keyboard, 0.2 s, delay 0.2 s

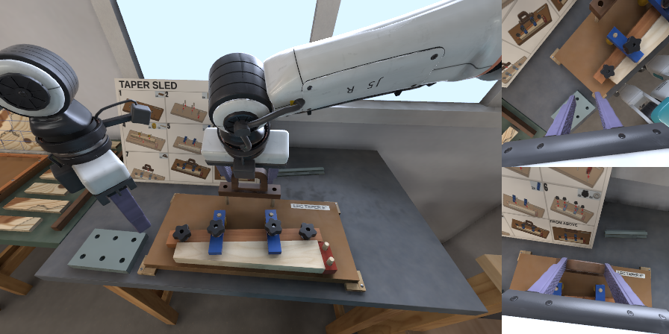R -3 309 306, 3 90 44, 100 0 -7, 83. L -229 328 212, 0 100 0, 74 0 -67, 44. Base. Camera 440, 0 67 74, 100 0 0

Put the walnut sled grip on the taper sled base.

R> f2 x10
